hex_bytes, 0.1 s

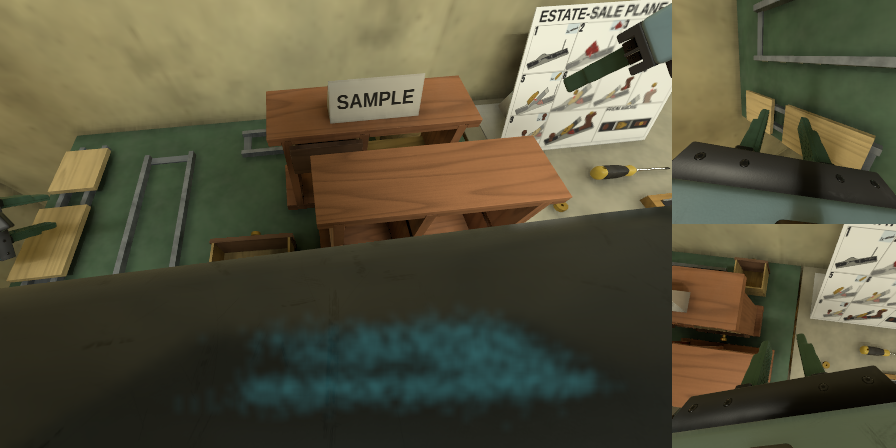R 350 226 350, -13 87 47, 89 -10 44, 36. L -540 416 240, -2 73 69, -4 68 -73, 42. Base. Head -8 62. Camera 529, 0 89 46, 100 0 0

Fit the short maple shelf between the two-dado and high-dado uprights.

800800800800800800AD27FC7F78437737A790795F800800800800800
